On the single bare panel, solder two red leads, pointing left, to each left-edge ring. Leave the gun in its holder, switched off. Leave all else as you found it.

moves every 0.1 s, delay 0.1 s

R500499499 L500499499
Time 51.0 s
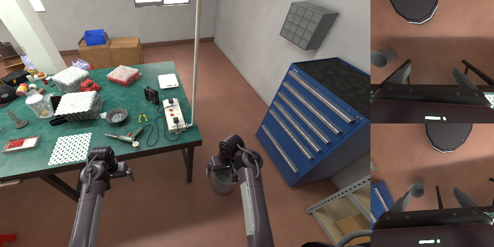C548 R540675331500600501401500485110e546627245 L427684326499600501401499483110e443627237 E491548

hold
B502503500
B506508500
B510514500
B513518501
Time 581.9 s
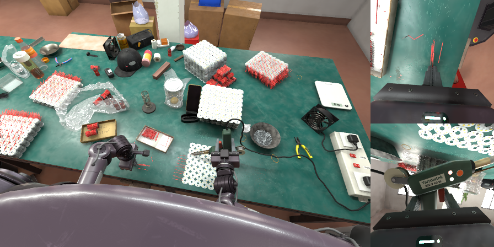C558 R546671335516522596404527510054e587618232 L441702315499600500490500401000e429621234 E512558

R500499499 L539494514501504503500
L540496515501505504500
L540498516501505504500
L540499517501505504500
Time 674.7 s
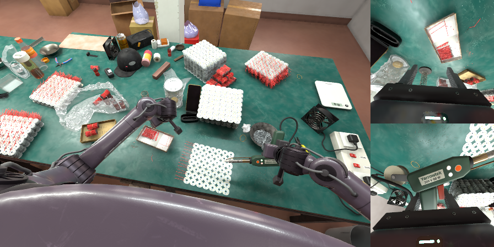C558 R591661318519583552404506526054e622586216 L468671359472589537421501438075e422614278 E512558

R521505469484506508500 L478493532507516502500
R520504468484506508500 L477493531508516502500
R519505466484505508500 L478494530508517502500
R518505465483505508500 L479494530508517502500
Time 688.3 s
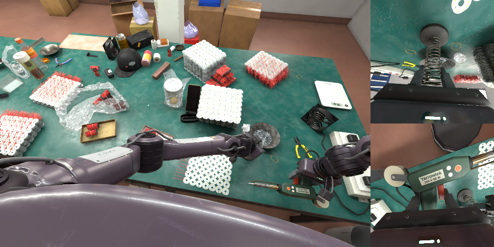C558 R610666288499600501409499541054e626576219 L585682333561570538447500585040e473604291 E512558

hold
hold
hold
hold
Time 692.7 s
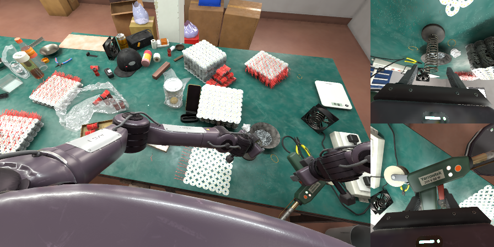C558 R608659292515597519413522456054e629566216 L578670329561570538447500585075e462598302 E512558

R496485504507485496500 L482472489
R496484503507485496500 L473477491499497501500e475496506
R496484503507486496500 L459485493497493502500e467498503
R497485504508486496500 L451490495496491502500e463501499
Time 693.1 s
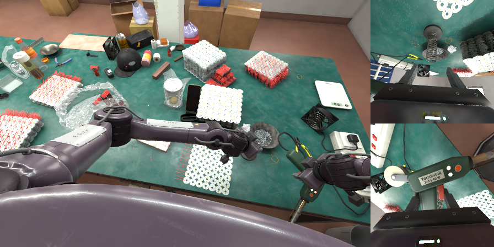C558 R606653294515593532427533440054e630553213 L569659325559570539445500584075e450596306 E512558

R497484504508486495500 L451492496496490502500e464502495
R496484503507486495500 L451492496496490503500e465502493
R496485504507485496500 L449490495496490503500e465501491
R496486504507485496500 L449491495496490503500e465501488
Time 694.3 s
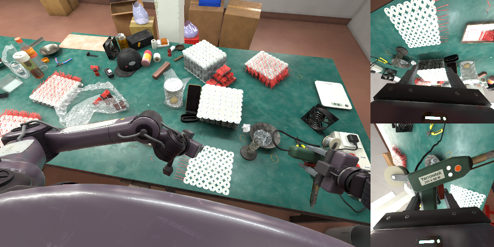C558 R601634301489570571478567430054e625523211 L505646318531583547414503551075e405594291 E512558

R491483507511486502500 L450494493496489503500e479484491
R491483506511486502500 L449494492495490503500
R491482505512486502500 L448492492495490503500
R491482504512486502500 L449492492496490503500
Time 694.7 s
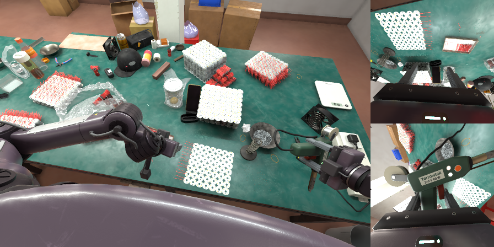C558 R597627305470556577490578439054e625523211 L483642315520587546407502537075e394586286 E512558

R492484504511486502500 L451493492496490503500e474472479
R491485506510487503500 L461494494497492503500e482482480
R487486508509486505500 L480497497498496502500e492494490
R485487509509486507500
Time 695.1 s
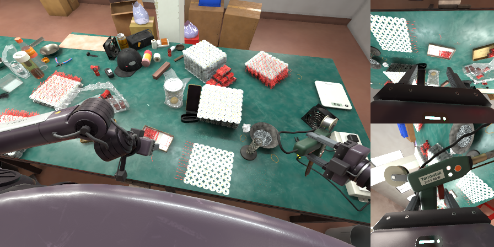C558 R594620307452542577498587451054e627526211 L464638313510590543403500524075e383575278 E512558

R485488510509486508500
R485488510509485508500
R485489508509485508500
R484488507509486508500
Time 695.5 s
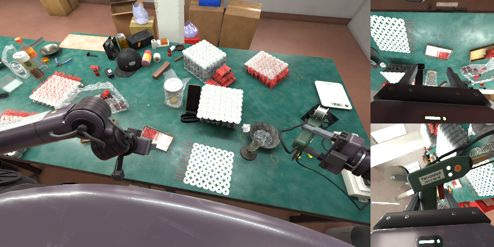C558 R587615312431525568497593463054e629538211 L463638313509590542403499523075e382575277 E512558

R483488507508486507500
R483491508507487507500
R484496510505489506500
R487499509503492504500 L499500499
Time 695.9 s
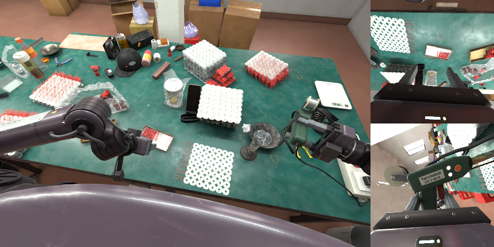C558 R581611315416508553493596473054e631554212 L463638313509590543403499523075e382575277 E512558

R493498504
R497498499
R498498497501500500500
hold
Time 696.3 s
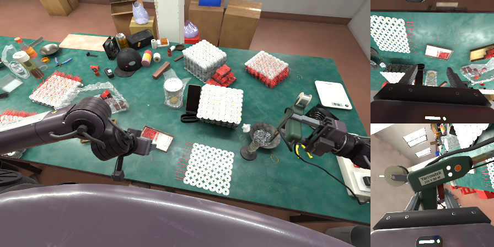C558 R577611318412504547491596475054e630561214 L463639312509590542403499523075e382575277 E512558

hold
R492499504502496502500
R486499509503492504500
R487503510502494503500
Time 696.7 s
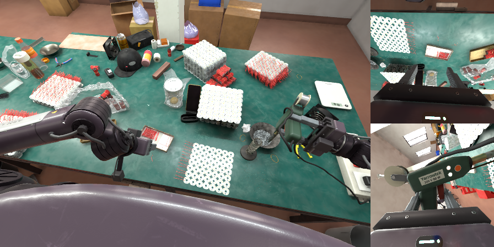C558 R575611319410501544490597476054e629567217 L463638313509590543403499523075e382575277 E512558

R491508507
R495505502
R497500498
hold
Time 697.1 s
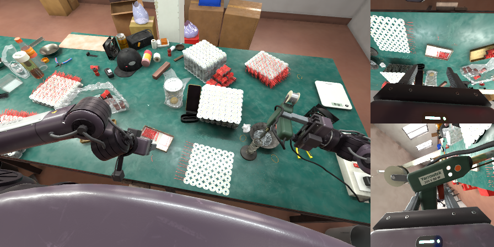C558 R573614321409499540489597476054e628571219 L463639312509590542403499523075e382575276 E512558

hold
hold
hold
hold
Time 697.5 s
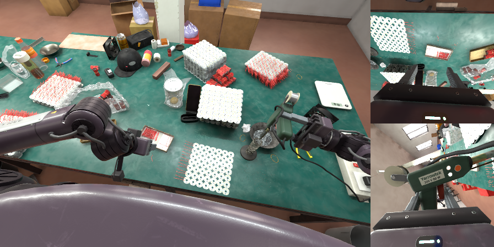C558 R573614322409499541489597477054e629571220 L463639312509590542403499523075e382575277 E512558

hold
hold
hold
hold
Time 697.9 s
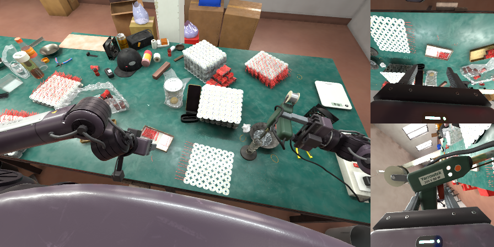C558 R573614321409499541489597477054e628570219 L463638312509590542403499523075e382575277 E512558

hold
hold
hold
hold
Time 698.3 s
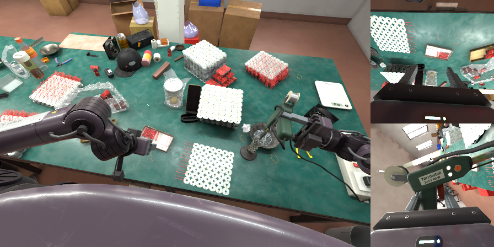C558 R573614321409499541489597477054e628570219 L463639312509590542403499523075e382575277 E512558

hold
hold
hold
hold
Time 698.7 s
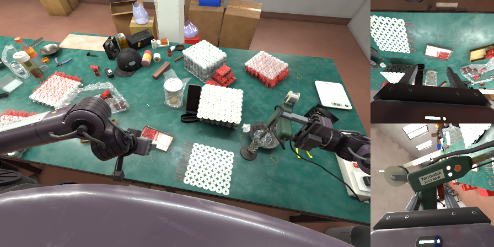C558 R573614321409499541489597477054e628570219 L463639312509590542403499523075e382575277 E512558

hold
hold
hold
hold
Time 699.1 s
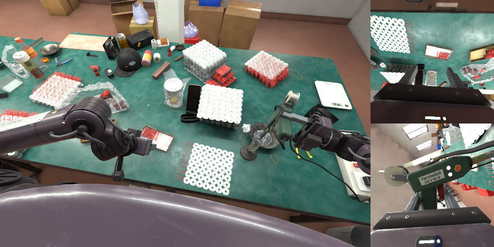C558 R573614321409499541489597477054e628570219 L463639312509590542403499523075e382575277 E512558

hold
hold
hold
hold
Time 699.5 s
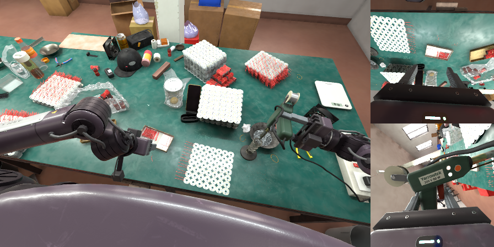C558 R573614321409499541489597477054e628570219 L463639312509590542403499523075e382575277 E512558

hold
hold
hold
hold
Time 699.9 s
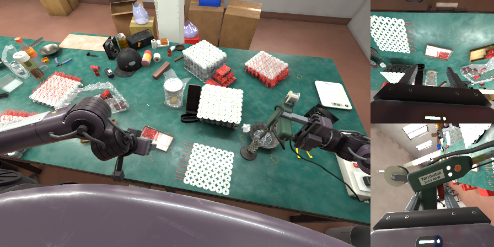C558 R573614321409499541489597477054e628570219 L463639312509590542403499523075e382575277 E512558

hold
hold
hold
hold
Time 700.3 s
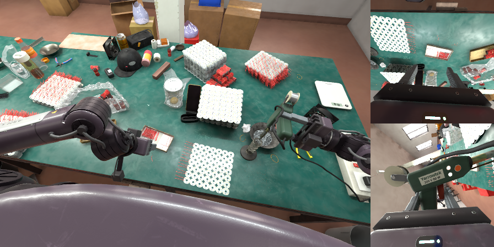C558 R573614321409499541489597477054e628570219 L463639312509590542403499523075e382575277 E512558

hold
R503504504
R508509508500500501500
R506512506
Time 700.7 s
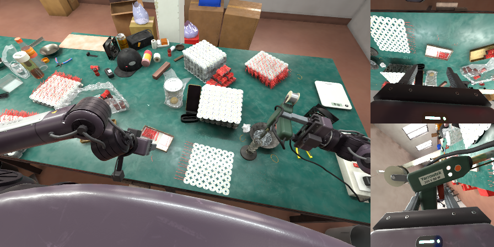C558 R573615322409499541489597477054e628571220 L463638312509590543403499523075e382575277 E512558

R501514502
R498514499
R497515498
R498515498
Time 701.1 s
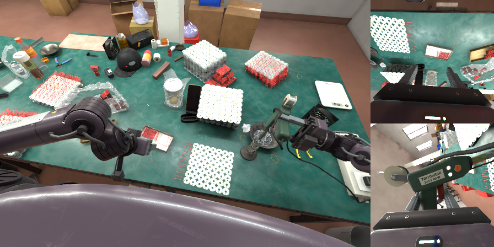C558 R575621324409499541488596476054e627576223 L463639312509590542403499523075e382575277 E512558

R499514498
R499508498
R499501499
hold
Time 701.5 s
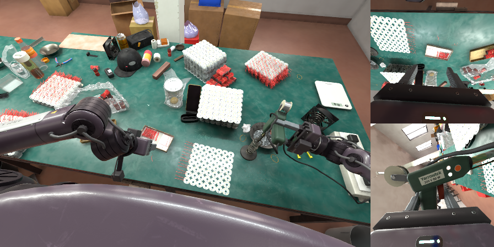C558 R575628324409499541488596476054e626578226 L463639312509590542403499523075e382575277 E512558

hold
hold
hold
hold
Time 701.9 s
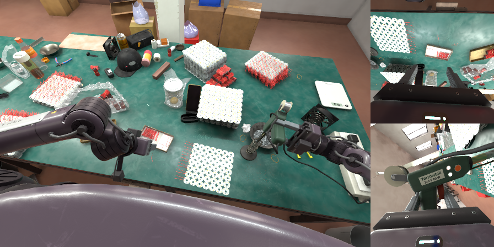C558 R575628324409499541488596476054e626578226 L463639312509590542403499523075e382575277 E512558

R498498499
hold
hold
hold
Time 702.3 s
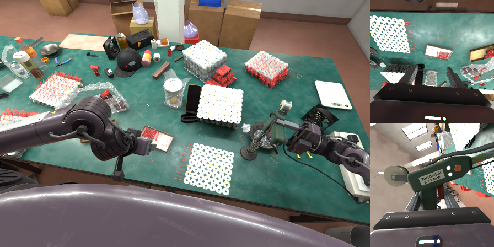C558 R575627324409499541488596476054e626578226 L463639312509590542403499523075e382575277 E512558

hold
hold
hold
hold
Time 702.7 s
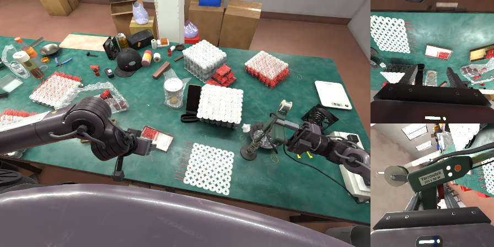C558 R575627324409499541488596476054e626578226 L463639312509590542403499523075e382575277 E512558

hold
hold
hold
hold
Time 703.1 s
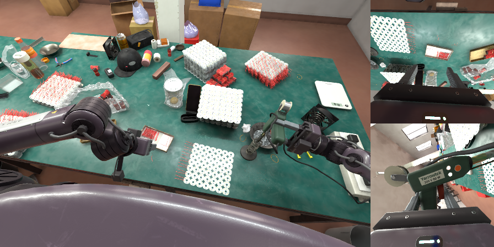C558 R575627324409499541488596476054e626578226 L463639312509590542403499523075e382575277 E512558

hold
hold
hold
hold
